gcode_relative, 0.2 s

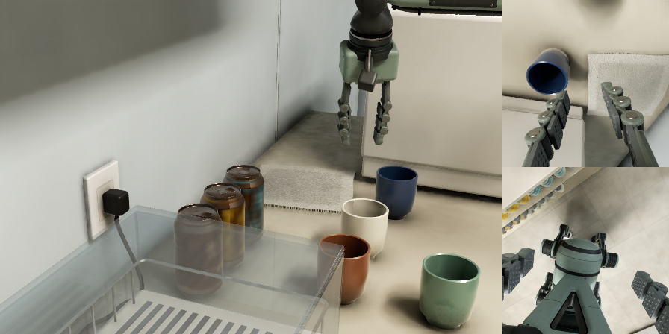R 407 15 223, 0 0 -100, 0 -100 0, 116. L 590 497 159, 23 -15 -96, 36 93 -6, 43. Camera -254 1060 491, 85 -36 -37, -39 -92 1

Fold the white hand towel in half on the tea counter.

T2 G91 G1 X35.1 Y-14.2 Z-23.0 A-0.8 B-3.1 C-3.6 S36.5
